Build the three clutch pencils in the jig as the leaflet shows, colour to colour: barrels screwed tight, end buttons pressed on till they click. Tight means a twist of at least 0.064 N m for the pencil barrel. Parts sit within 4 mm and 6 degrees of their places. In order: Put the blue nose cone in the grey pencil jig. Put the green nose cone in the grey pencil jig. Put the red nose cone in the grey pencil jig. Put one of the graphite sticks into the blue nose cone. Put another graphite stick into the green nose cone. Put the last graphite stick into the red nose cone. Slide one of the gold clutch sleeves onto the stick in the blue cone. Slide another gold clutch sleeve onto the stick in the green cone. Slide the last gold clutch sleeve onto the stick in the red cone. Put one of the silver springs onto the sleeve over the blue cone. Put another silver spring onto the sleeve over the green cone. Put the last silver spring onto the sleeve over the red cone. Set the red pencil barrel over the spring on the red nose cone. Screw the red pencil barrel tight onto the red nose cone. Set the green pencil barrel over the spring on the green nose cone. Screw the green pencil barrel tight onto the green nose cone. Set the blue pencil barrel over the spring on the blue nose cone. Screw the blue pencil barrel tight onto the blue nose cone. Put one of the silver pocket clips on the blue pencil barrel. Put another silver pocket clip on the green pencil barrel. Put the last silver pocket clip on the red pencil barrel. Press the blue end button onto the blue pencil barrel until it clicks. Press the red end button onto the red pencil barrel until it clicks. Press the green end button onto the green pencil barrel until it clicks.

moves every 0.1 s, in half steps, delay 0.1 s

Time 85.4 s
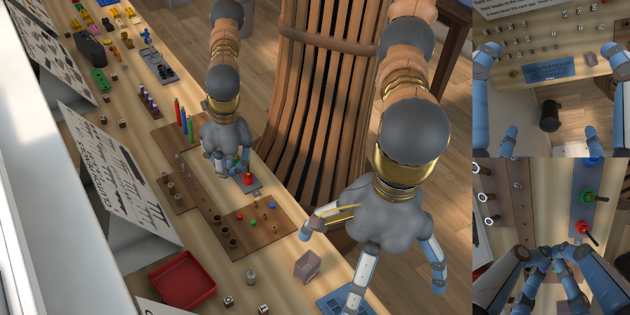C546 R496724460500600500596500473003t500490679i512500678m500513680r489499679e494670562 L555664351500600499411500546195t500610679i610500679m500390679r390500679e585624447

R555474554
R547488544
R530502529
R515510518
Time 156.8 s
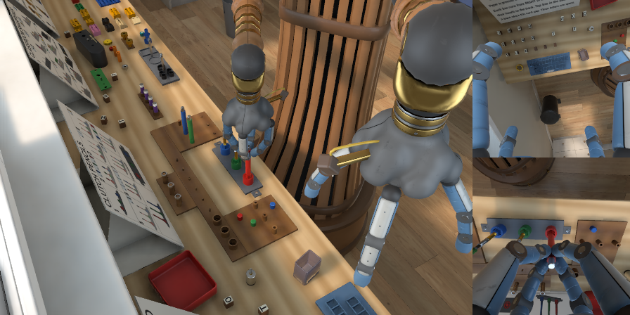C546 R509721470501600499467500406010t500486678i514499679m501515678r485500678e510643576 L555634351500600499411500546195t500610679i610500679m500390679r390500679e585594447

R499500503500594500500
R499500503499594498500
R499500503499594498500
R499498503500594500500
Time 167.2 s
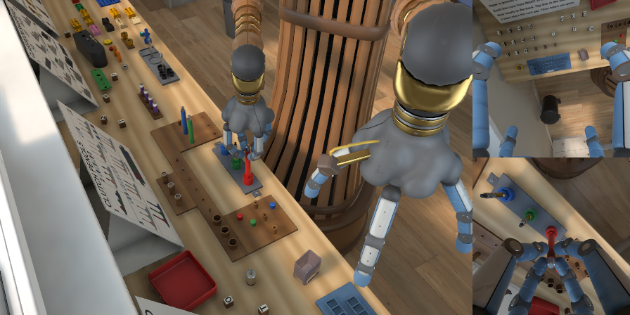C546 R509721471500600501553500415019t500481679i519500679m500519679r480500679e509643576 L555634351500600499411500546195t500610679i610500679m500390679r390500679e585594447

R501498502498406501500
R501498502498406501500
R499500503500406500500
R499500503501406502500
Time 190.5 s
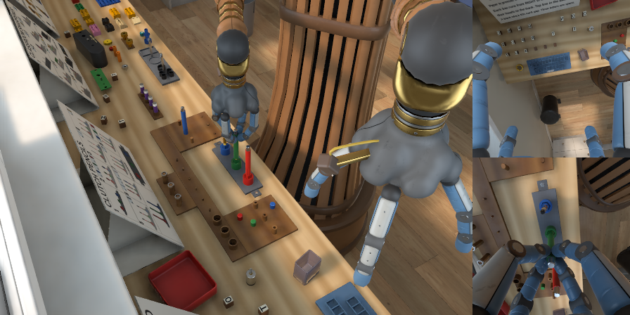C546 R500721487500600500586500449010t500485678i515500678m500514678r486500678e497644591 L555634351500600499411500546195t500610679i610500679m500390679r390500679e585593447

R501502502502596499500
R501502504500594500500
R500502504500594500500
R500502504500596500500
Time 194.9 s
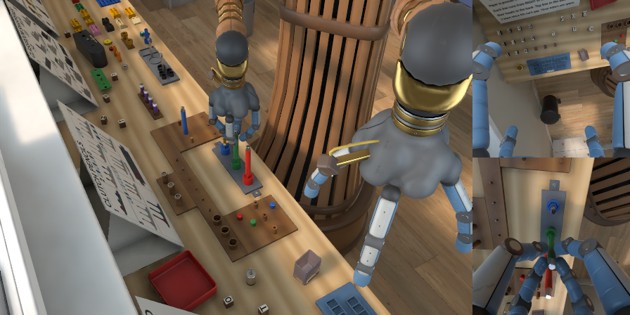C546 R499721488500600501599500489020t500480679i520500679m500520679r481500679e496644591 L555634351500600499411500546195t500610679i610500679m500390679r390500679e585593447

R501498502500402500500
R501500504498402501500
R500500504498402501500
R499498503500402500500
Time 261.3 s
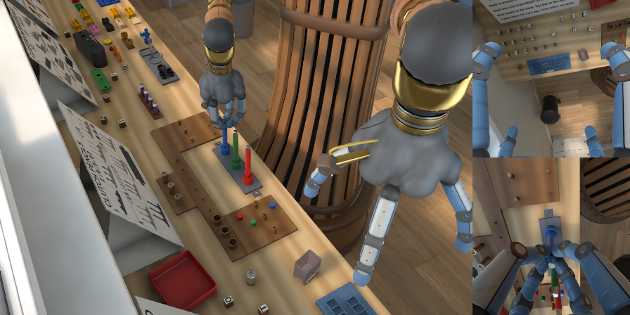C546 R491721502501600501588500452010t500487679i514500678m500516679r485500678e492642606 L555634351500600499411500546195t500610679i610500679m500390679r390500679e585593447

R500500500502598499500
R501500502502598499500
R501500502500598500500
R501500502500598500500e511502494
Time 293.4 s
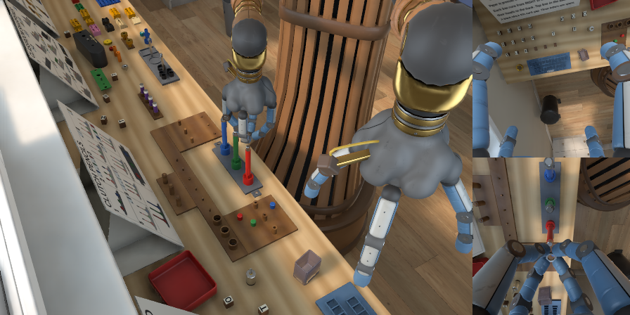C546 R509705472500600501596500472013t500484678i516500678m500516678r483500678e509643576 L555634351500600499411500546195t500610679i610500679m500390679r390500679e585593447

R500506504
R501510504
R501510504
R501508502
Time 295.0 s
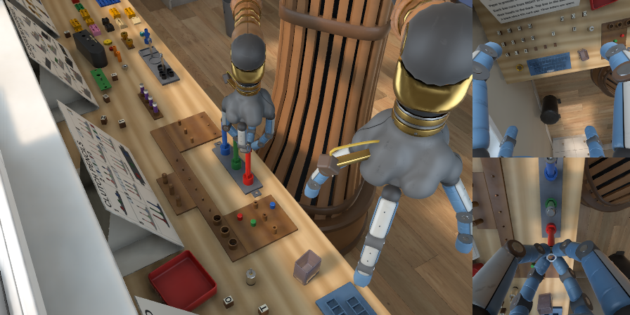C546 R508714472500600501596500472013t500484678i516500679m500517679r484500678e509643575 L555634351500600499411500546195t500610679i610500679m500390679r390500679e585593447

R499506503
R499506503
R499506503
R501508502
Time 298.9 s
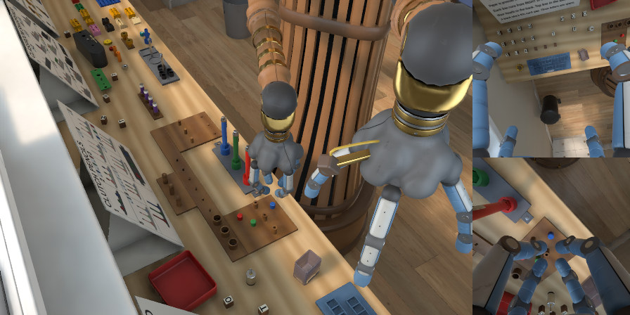C546 R525729447501600501548500412026t500477679i523500679m500523679r477500679e516636549 L555634351500600499411500546195t500610679i610500679m500390679r390500679e585594447

R499524503e501522491 L500524504e498518494
R499536503e501534491 L500538504e498530494
R499540503e501538491 L499538503e498532494
R501532502e502534493 L499530503e498528494
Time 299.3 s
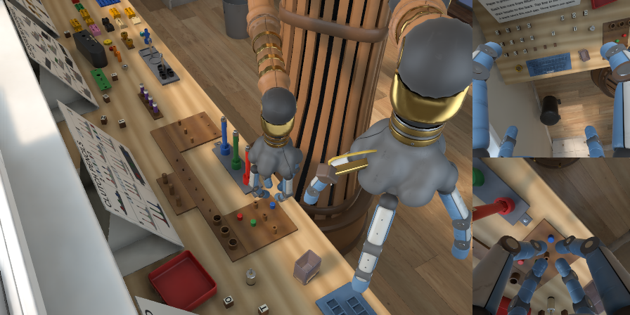C546 R525736447501600501548500412026t500477679i523500679m500523679r477500679e516643549 L555641351500600499411500546195t500610679i610500679m500390679r390500679e585601447

R501516502e502520493 L500514504e498512494
R499502503
hold
hold
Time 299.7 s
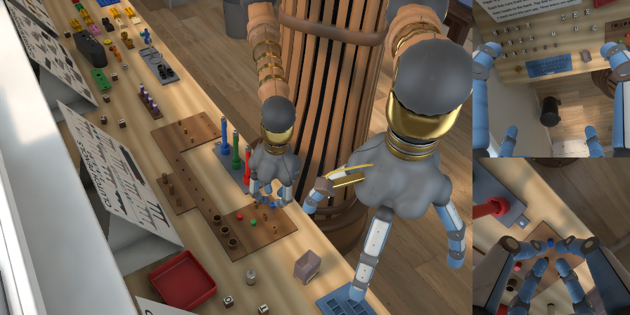C546 R525739447501600501548500412026t500477679i523500679m500523679r477500679e516646549 L555644351500600499411500546195t500610679i610500679m500390679r390500679e585604447

hold
R499512503
R499524503 L499498503
R500532504
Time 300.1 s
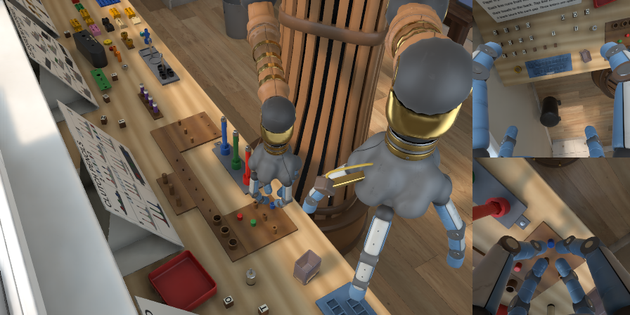C546 R525740447501600501548500412026t500477679i523500678m500523679r477500679e516646549 L555644351500600499411500546195t500610679i610500679m500390679r390500679e585603447

R500532506
R498526507
R497516503t500502500i498500500m500497500r503500500
R499508503t500504500i496500500m500495500r505500500
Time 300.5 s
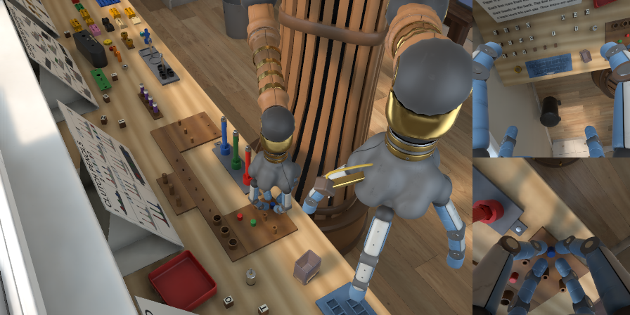C546 R525747448501600501548500412026t500477679i523500679m500523679r477500679e517645547 L555644351500600499411500546195t500610679i610500679m500390679r390500679e585604447

Rt500504500i496500500
Rt500504500i495500500m500495500r505500500
R499498503t500504500i495500500m500495500r505500500
Rt500504500i495500500m500495500r505500500
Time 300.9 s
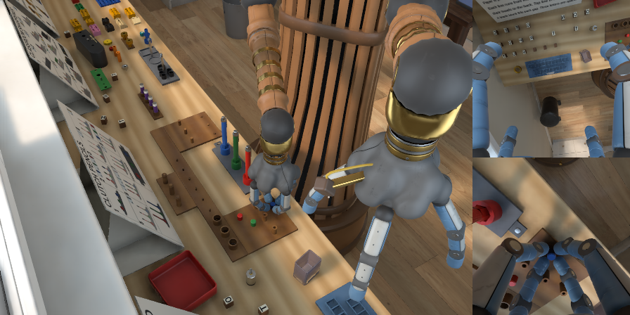C546 R525748448501600501548500412016t500482679i518500679m500518679r483500679e516645547 L555644351500600499411500546195t500610679i610500679m500390679r390500679e585603447

R499496503500498500500t500504500i495500500m500494500r506500500
R499480503500492500500t500501500i498500499m500498499r502500499
R499460503500484500500t500505497i492500495m500491495r509500495
R496434506500480500500t500509494i485500491m500485490r515500490
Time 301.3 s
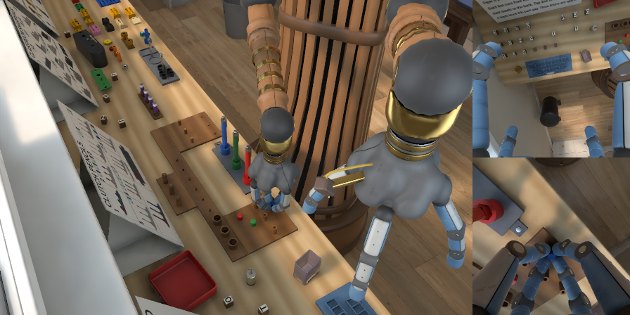C546 R525746448501600501552500415012t500484679i516500680m500515680r485500680e516646548 L555644351500600499411500546195t500610679i610500679m500390679r390500679e585603447

R492414514500480500500t500512492i482500489m500482488r518500488
R486404526500480500500t500511493
R480404537500480500500m499484490r516500490
R470408550503480501500
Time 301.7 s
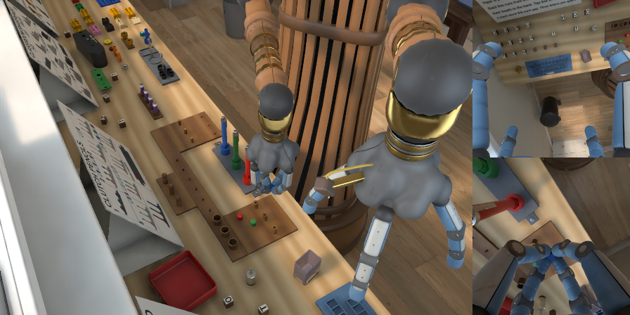C546 R523729450501600500563499422009t500485678i515499678m501514678r487500678e514648555 L555644351500600499411500546195t500610679i610500679m500390679r390500679e585603447

R459414560503478501500
R454428571502478499500
R452440578502480499500
R446454584503480501500
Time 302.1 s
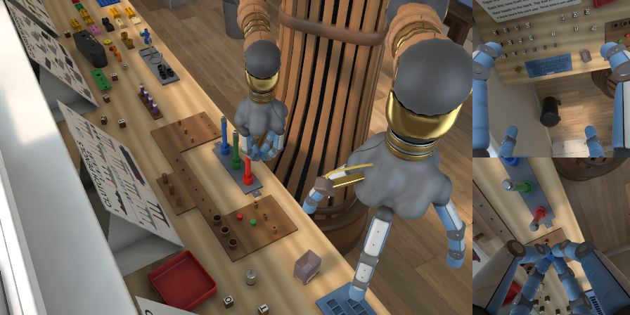C546 R514709465501600499576499435009t500485678i515499678m500514678r486500678e510652571 L555644351500600499411500546195t500610679i610500679m500390679r390500679e585603447

R444466590504480500500
R442478595504480500500
R442486597503480501500
R445502593502480499500
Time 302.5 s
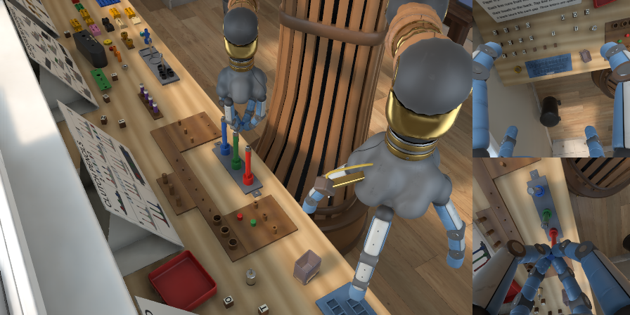C546 R503703482500600500584500446009t500485678i515499678m500514678r486500678e507654584 L555644351500600499411500546195t500610679i610500679m500390679r390500679e585603447

R451518585502480499500
R461530566501480502500
R475536546501480502500
R486534525501480502500
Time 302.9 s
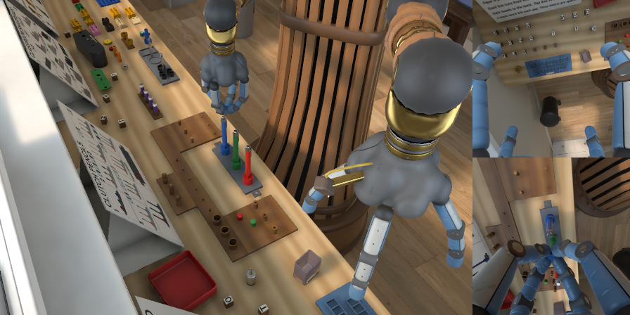C546 R493706500500600500592500460009t500485678i515499678m500514678r486500678e506654601 L555644351500600499411500546195t500610679i610500679m500390679r390500679e585603447

R495526508500482500500
R501514502500488500500
hold
hold
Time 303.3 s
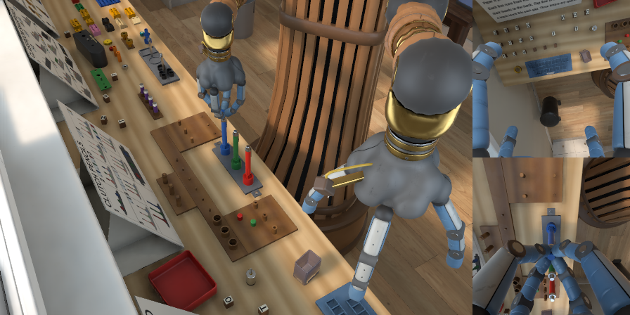C546 R491712503500600501596500472009t500485678i515499678m500514678r486500678e505653605 L555644351500600499411500546195t500610679i610500679m500390679r390500679e585603447

R500498504
hold
hold
hold
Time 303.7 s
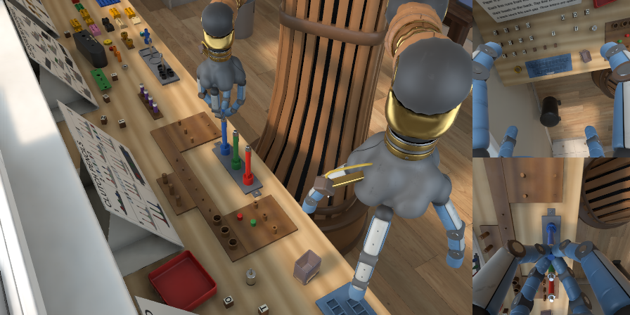C546 R491711503500600500596500472009t500485678i515499678m500514678r486500678e505653605 L555644351500600499411500546195t500610679i610500679m500390679r390500679e585603447

R502500499
hold
R503502501
R503504501
R501506502
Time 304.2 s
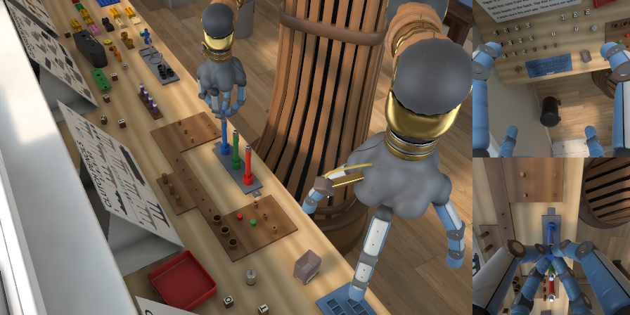C546 R491712503500600500596500472009t500485678i515499678m500514678r486500678e505653605 L555644351500600499411500546195t500610679i610500679m500390679r390500679e585603447

R501508502
R501510504
R500510504
R500508504
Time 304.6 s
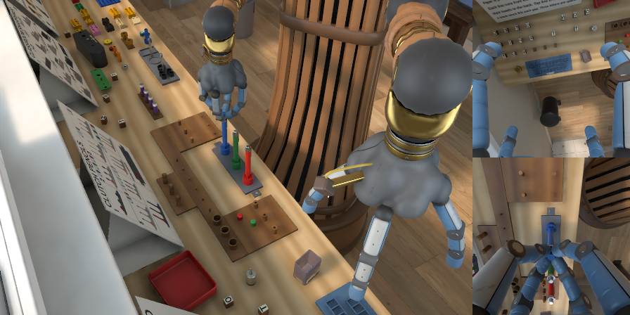C546 R491714503500600501596500472009t500485678i515499678m500514678r486500678e505653605 L555644351500600499411500546195t500610679i610500679m500390679r390500679e585603447

R501504502
R503504501
R501506502
R501506502
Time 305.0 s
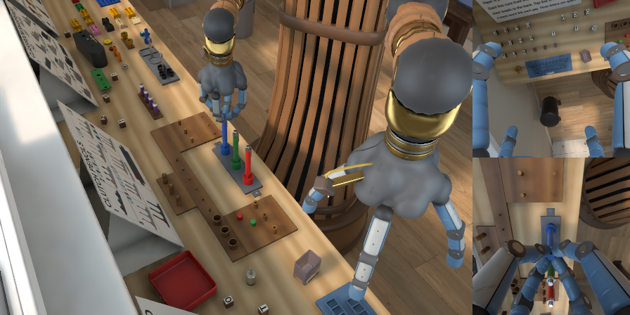C546 R492715503500600500596500472009t500485678i515500678m500514678r486500678e505653605 L555644351500600499411500546195t500610679i610500679m500390679r390500679e585603447

R501498502
R499498503
hold
hold
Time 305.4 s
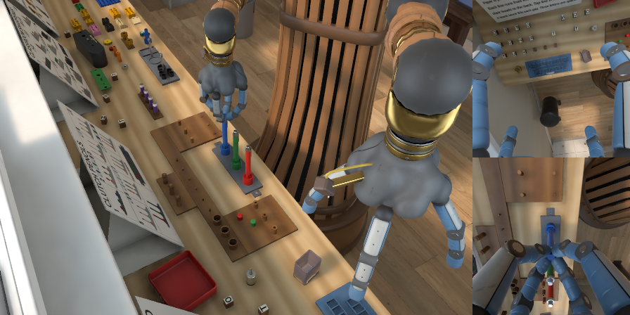C546 R492715503500600500596500472009t500485678i515500678m500514678r486500678e505653605 L555644351500600499411500546195t500610679i610500679m500390679r390500679e585603447

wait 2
R501502502t500508496i487501493m500488493r512499493
Rt500503499i496500498m500496498r504500498
Rt500499500i501500500m500501500r499500500
Rt500499500i501500500m500501500r499500500
Rt500498500i502500500m500502500r498500500
R499500503t500498500i502500500m500502500r498500500
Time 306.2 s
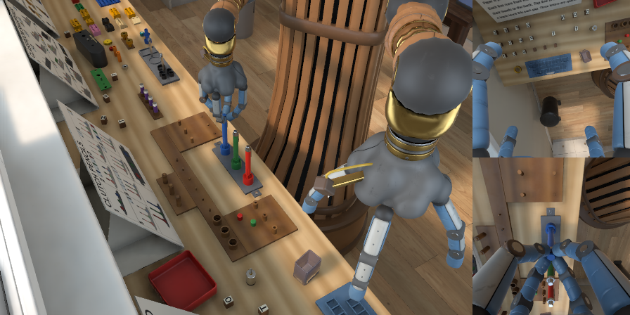C546 R491715502500600500596500472012t500484678i516500678m500516679r485500679e505653605 L555644351500600499411500546195t500610679i610500679m500390679r390500679e585603447

R499496503t500495500i505500500m500506500r494500500
R498490501t500495500i505500500m500506500r494500500
R498476501
R499464498
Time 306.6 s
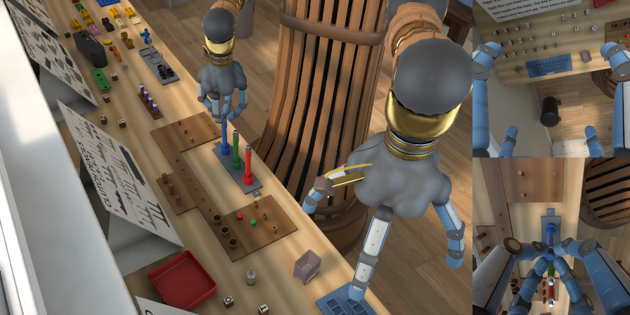C546 R491714502500600500596500472023t500478678i521500678m500521678r479500678e505653605 L555644351500600499411500546195t500610679i610500679m500390679r390500679e585603447

R504458488502492499500
R506458470502484499500
R510474443500480500500
R516492419500480500500
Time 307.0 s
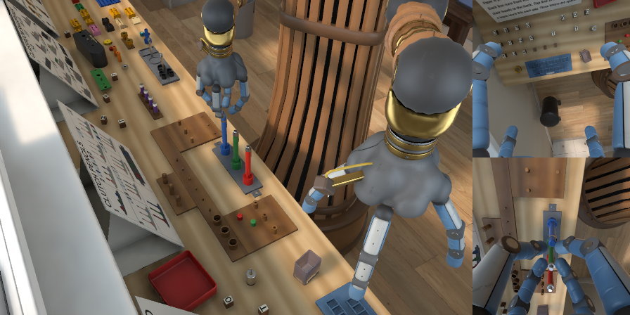C546 R492705497500600501598500480025t500478678i522500678m500522679r478500679e506654596 L555644351500600499411500546195t500610679i610500679m500390679r390500679e585603447

R520504405500480500500
R519512403500480500500
R515524404498480501500
R513532405498480501500
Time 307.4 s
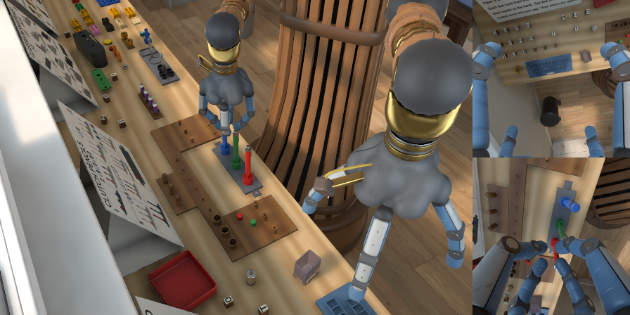C546 R495707479500600502600500493025t500478678i522500678m500522679r478500679e507654580 L555644351500600499411500546195t500610679i610500679m500390679r390500679e585603447

R514540407498480501500
R515546409496480501500
R514554413496480501500
R515558420496480501500
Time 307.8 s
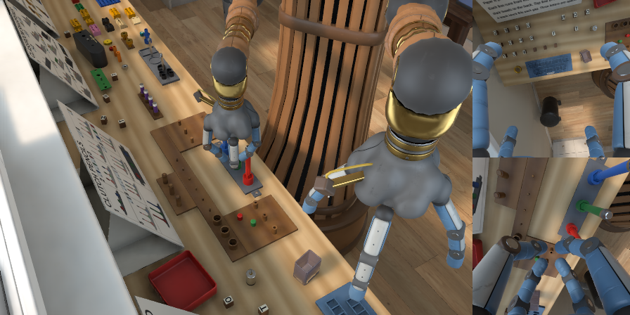C546 R498716457500600502600500509025t500478678i522500678m500522679r478500679e509650560 L555644351500600499411500546195t500610679i610500679m500390679r390500679e585604447

R512560431496480500500
R507562446496480500500
R506558464496480500500
R504550481496480501500
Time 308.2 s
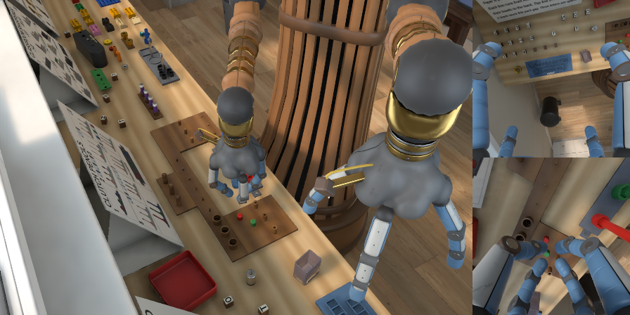C546 R501729441500600502597500525025t500478678i522500678m500522679r478500679e509644543 L555644351500600499411500546195t500610679i610500679m500390679r390500679e585604448

R502538493496482501500
R499528503497482499500
R500514504497488499500
hold
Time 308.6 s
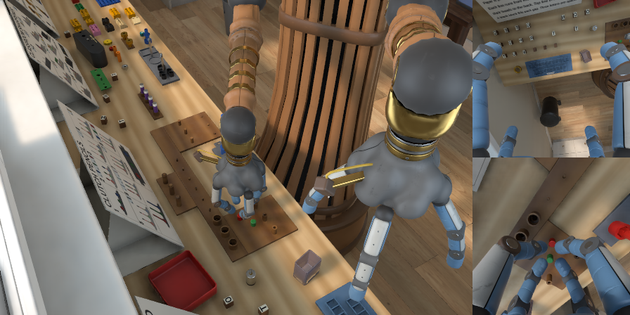C546 R501739438500600501592500540025t500478678i522500678m500522679r478500679e509641538 L555644351500600499411500546195t500610679i610500679m500390679r390500679e585604448

R499498503
hold
hold
hold
R500512504
